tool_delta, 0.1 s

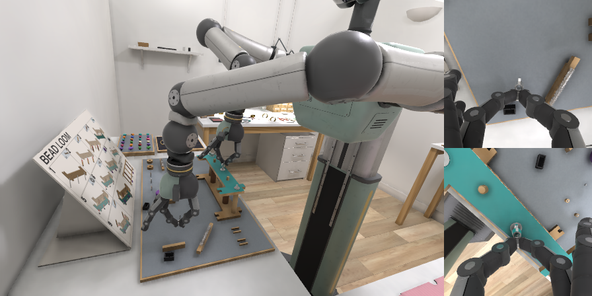R 38 315 680, -9 100 3, -95 -9 31, 0, tips 0 -9 145, 23 84 143, 0 6 146, -23 81 144. L -78 387 439, 0 100 0, 100 0 2, 0, tips 0 9 144, 23 -80 145, 0 -7 146, -23 -79 145. Camera 456, 3 37 93, 100 -9 0

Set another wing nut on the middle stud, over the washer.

R499500502t500510495i500504497m500485493r500500500 L500500500t500491496i500500500m500515493r500500500
